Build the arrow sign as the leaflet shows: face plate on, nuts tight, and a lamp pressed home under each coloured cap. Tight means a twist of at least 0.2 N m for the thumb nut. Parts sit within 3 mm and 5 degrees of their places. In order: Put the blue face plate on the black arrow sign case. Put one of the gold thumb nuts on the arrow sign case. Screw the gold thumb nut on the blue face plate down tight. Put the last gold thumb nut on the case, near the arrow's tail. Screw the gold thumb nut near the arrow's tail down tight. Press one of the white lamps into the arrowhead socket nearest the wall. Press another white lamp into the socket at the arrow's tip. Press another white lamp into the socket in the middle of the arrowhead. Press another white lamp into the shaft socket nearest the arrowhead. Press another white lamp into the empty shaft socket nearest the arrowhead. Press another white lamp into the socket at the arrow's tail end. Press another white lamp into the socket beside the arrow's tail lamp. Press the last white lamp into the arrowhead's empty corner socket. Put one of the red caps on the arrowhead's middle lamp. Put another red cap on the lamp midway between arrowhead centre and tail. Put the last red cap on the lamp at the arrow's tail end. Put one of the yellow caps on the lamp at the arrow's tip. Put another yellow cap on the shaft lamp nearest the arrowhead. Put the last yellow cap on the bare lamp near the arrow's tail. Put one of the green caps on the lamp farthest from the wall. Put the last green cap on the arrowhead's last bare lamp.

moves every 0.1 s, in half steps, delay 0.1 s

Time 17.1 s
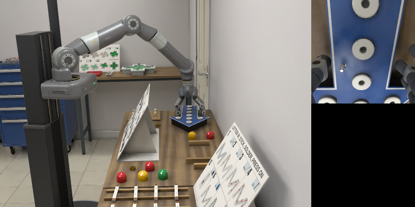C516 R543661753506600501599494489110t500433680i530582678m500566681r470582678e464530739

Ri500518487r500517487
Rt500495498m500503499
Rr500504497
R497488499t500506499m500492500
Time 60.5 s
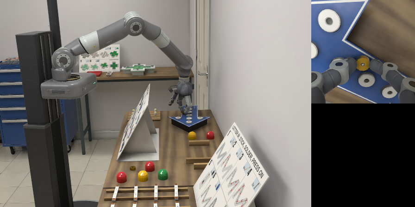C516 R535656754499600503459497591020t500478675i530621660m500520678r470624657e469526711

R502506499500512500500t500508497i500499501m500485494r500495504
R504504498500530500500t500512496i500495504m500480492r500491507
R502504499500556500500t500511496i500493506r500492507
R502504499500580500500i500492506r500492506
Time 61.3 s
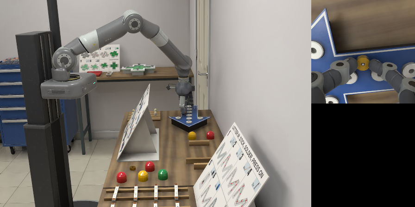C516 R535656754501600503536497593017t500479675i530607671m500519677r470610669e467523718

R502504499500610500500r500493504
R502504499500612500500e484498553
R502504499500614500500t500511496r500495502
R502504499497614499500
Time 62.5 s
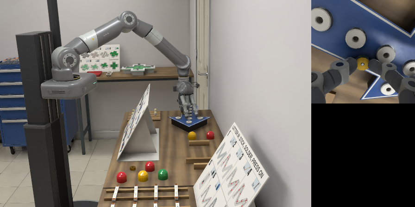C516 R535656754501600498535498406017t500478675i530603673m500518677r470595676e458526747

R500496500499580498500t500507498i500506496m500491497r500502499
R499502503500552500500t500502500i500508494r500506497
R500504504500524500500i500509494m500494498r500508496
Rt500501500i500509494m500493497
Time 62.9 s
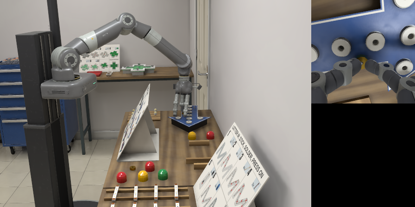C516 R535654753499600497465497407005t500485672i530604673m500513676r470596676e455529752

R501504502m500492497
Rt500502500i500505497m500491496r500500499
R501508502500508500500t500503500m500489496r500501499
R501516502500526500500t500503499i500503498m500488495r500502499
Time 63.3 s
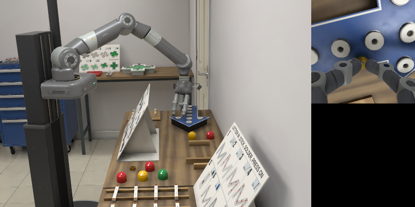C516 R535654753499600497462497407005t500485673i530610669m500513676r470602673e455529753

R499524503500546500500t500504499m500487495r500503499
R500530504500566500500m500486494r500502499
R502534504501578502500t500505499m500485494
R502534504499582503500t500505498m500483493
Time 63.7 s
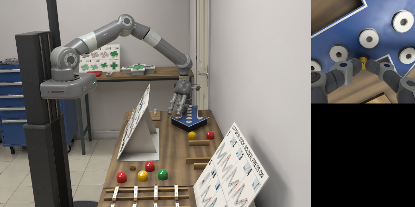C516 R535655753499600498435498424005t500486672i530613666m500514675r470605671e455531755

R500532504499576503500
R500532504501560502500t500506499i500499500m500481493r500499501
R500532504500540500500t500506498i500499501m500480492r500498501
R500532504500520500500t500507498i500499501m500479492r500497502
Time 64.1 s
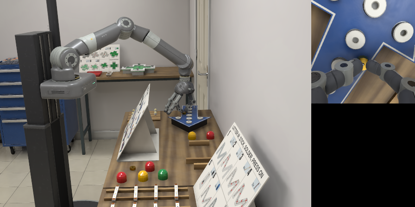C516 R535655753497600499405497468004t500487671i530613667m500515675r470605671e454535759

Ri500495503m500477491r500497502
Rt500508497i500498502m500477490r500497502
Rt500509497m500476490r500497501
R501526506t500507498m500478491r500499500
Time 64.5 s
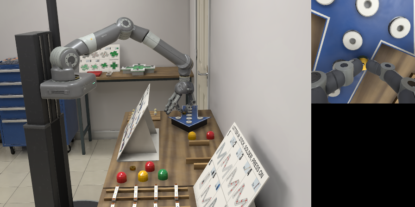C516 R535655753498600499403498475004t500487671i530607671m500515675r470601673e453535760

R501512506t500499501i500505496m500490497r500510494
R501502506t500488504i500512490m500506502r500516490
R502500504t500483504i500512491m500513503r500516490
R502488504t500481504m500516503r500515489
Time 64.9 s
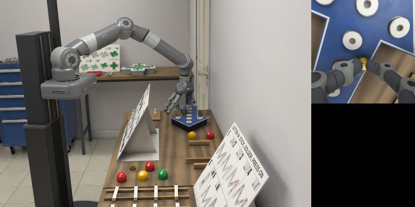C516 R535655753497600499403497475004t500487672i530609669m500514675r470608669e453535760

R501466502500502500500t500485503m500510502r500511491
R500436500t500495501i500505496
R500410500i500505495
R500392500t500502500m500499500
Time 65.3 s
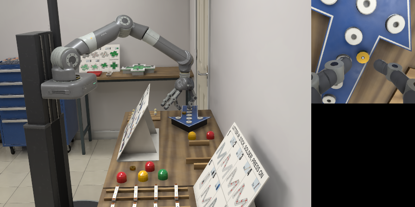C516 R535647754497600499403497476036t500469676i530620661m500528678r470623658e451530760

R499386498i500505496
R498386496i500503497
R496386491499498503500i500505496
R490390476499496503500i500502498
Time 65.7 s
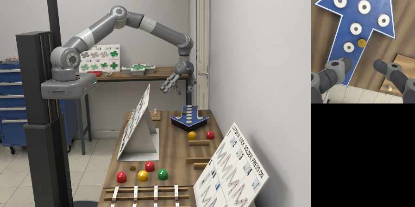C516 R535623754498600500403498476034t500470676i530623659m500527678r470624657e445518757

R482396458
R474406439500498500500
R467420423500496500500
R459436411
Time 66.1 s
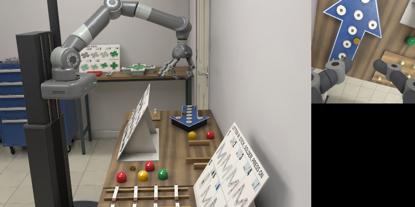C516 R532600745498600499403498474034t500470676i530625657m500527678r470624657e438504751

R454450400499498503500
R452464394499496503500
R450474389
R450482389499498503500
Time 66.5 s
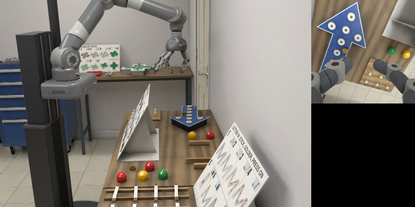C516 R522589724498600500404498471034t500470676i530625657m500527678r470624657e430492741

R449488387499496503500
R449494387
R449498387498498501500
R449500387498496501500
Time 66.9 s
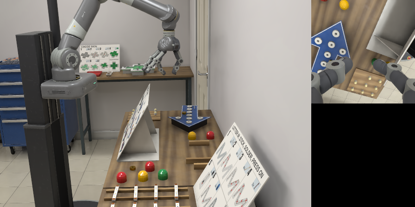C516 R511586700497600500405498469034t500470676i530625657m500527678r470624657e424484731

R449500387
R458500409500498500500
R478500455
hold
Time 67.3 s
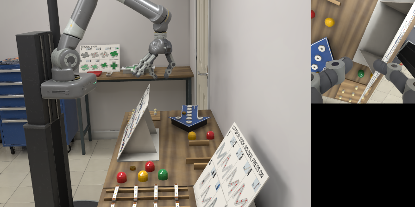C516 R500586676498600500406498467034t500470676i530625657m500527678r470624657e421480721

hold
hold
hold
R479500450498498501500
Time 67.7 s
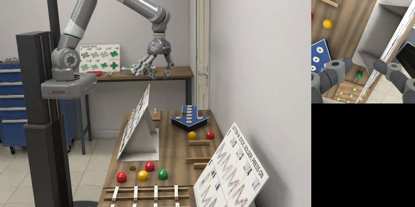C516 R500586675498600499406498467034t500470676i530625657m500527678r470624657e421480721

R457500405498496501500
R447500383
R448502385502498499500
R449506393500496500500
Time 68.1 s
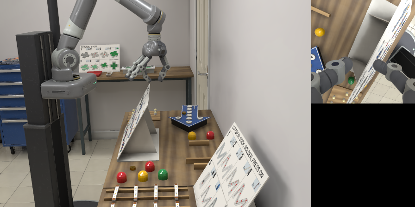C516 R494586662497600499406497465034t500470676i530625657m500527678r470624657e421478715

R452510394
R452516394498498501500
R453522396500498500500
R456530404500498500500
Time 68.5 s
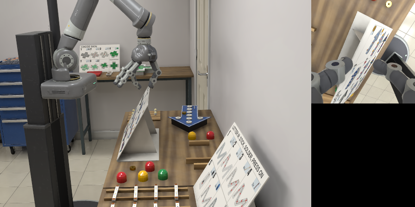C516 R481588635497600499407497463034t500470676i530625657m500527678r470624657e425480705

R458540409498498501500
R462550416
R466562426
R474572439
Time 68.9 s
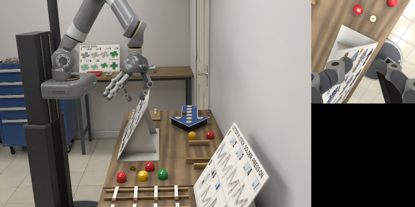C516 R473595617497600500408497461034t500470676i530625657m500527678r470624657e434485694

R479580452
R486584469
R492588482
R497588493
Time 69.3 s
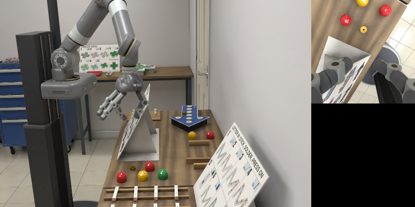C516 R467612604496600500408497461034t500470676i530625657m500527678r470624657e443493684

R499588498
R501588502
R502588504
R502588504
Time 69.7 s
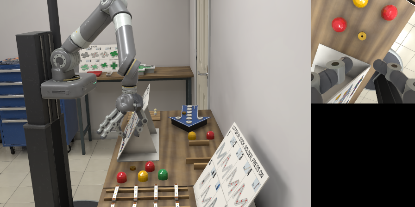C516 R466631602496600500408496461034t500470676i530625657m500527678r470624657e450502677

R502584504
R501570502
R501554502
R503530501499498498500
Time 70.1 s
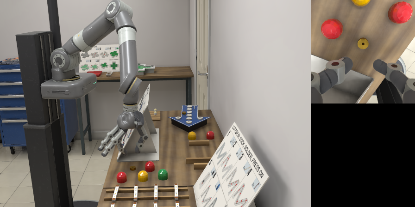C516 R466652602496600499408496461034t500470676i530625657m500527678r470624657e456512671

hold
R501500502
hold
hold
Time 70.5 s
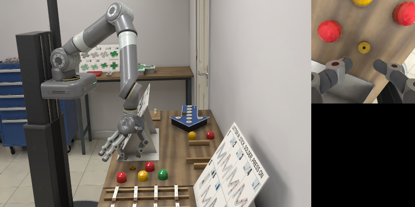C516 R466656602497600499408497460034t500470676i530625657m500527678r470624657e456514669

hold
R502512488
R501526478
R501542482
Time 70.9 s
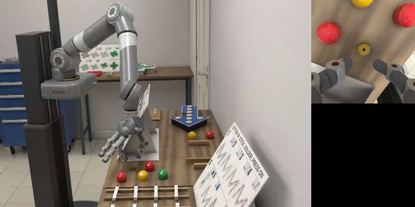C516 R466658601497600499408497460034t500470676i530625657m500527678r470624657e457515668

R500546491
R500540500
R500530500
R502514499
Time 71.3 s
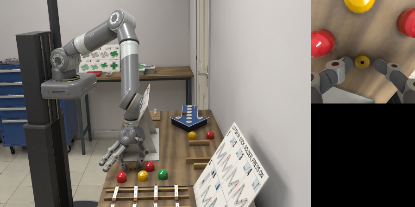C516 R466667599497600499408497460034t500470676i530625657m500527678r470624657e459522664

hold
Rt500499500
hold
Rt500504500m500496500
R497504499m500495500
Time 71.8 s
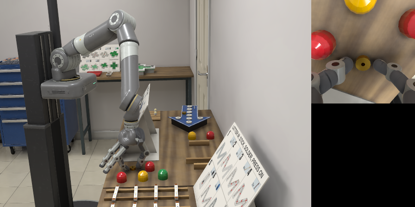C516 R467667599498600499408498460033t500471675i530625657m500527678r470624657e459523663

Rm500495500
R497504499t500504500m500495500
Rt500505500m500496500
hold
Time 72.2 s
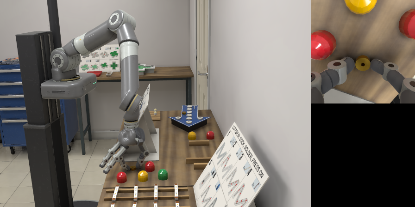C516 R467667599498600499408498460025t500473676i530625657m500522678r470624657e459522663

Rt500505500m500499500
Rt500503499i500498501m500493498r500499501
Rt500507497i500493506m500486495r500496504
Rt500511496i500493506m500481493r500493506
R496500500i500492506m500484493r500492506
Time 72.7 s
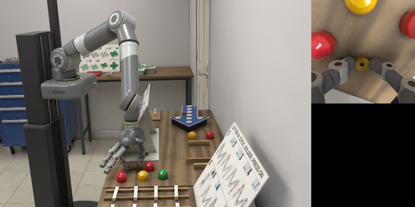C516 R467667599498600499408498460020t500475676i530621660m500518678r470623659e459522663

R497480499t500512496i500492506m500484493r500492506
R500450500i500492506m500484494r500492506
R501416502i500492505r500492505
R498394501i500492505r500492505
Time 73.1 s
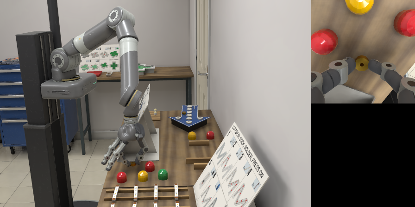C516 R467662599497600499408497461019t500476675i530613666m500518678r470614665e458519665

R500384500500498500500i500492505r500492505
R500382500501496502500i500492505r500492505
R500382500501490502500i500492504r500492505
R501382502501482502500i500494503r500491504
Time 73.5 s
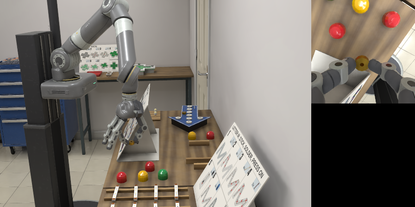C516 R467635599498600498409497458019t500476675i530602673m500518678r470603672e451505674

R504382509501480502500i500495502
R511384519501478502500
R519390538503478501500
R526398556503478501500
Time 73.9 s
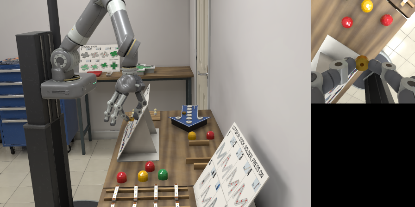C516 R468609602498600497417497445019t500476675i530596676m500518678r470595676e440491682

R536414574501476502500
R543430588501474502500
R550448600501474502500
R553462608503472501500
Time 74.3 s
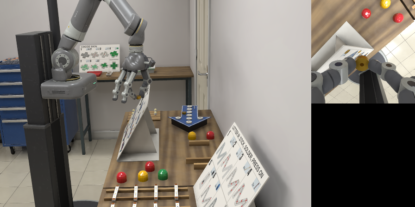C516 R476591619498600497428497431019t500476675i530596676m500518678r470595676e428481694

R553476612503472501500
R554488614501472502500
R556496613501472502500
R556502613503470501500
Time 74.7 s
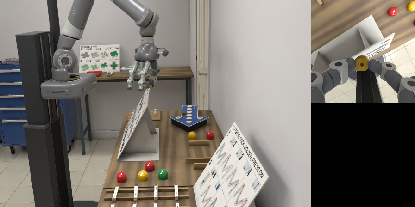C516 R488587644498600497445496417019t500476675i530596676m500518678r470595676e420477702

R556508613502470499500e504502533
R554512614502470499500
R554516614502470499500
R555520611500470500500
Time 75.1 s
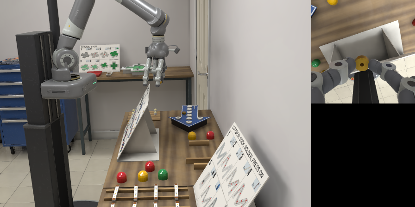C516 R499588666499600497463497407019t500476675i530596676m500518678r470595676e420477710

R554526610500470500500
R552530610502470499500
R552536610502470499500
R553538608501470497500
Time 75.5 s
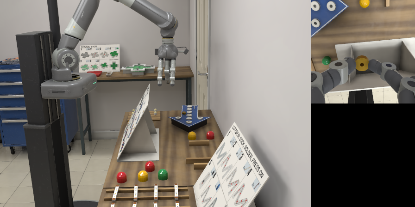C516 R512595694499600496488496401019t500476675i530596676m500518678r470595676e426481717

R552544606501470497500
R550546605502470499500
R549550603502472499500
R550554600501472497500
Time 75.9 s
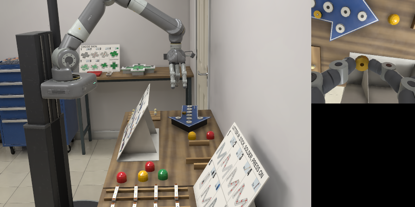C516 R524605717499600496511497401019t500476675i530596676m500518678r470595676e435489726

R550558600501472497500
R550560600501472497500
R549560599502474499500
R548560597502474499500
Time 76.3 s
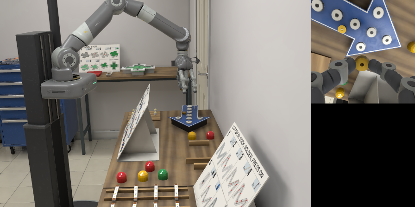C516 R534618740500600496532497405019t500476675i530596676m500518678r470595676e446501735

R548562597501474497500
R548562597501476497500
R549562599501476497500
R548562595501478497500
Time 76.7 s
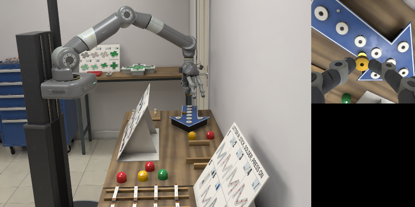C516 R545632762500600496549497413019t500476675i530596676m500518678r470595676e456519743

R543564584503480497500
R538566573503482497500
R527562547501486497500
R517554523502492499500
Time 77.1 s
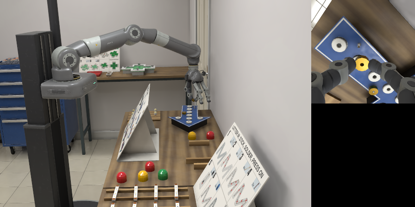C516 R553646780501600497562497422019t500476675i530596676m500518678r470595676e464543748

R508532508502496499500
hold
hold
R502498499501500497500
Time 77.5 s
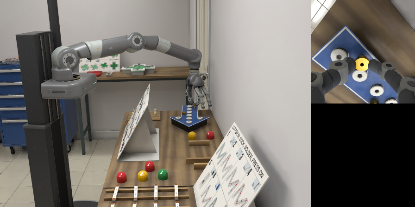C516 R554652782501600497564497423019t500476675i530596676m500518678r470595676e466554749

hold
R499502498
R499510498
R500516500
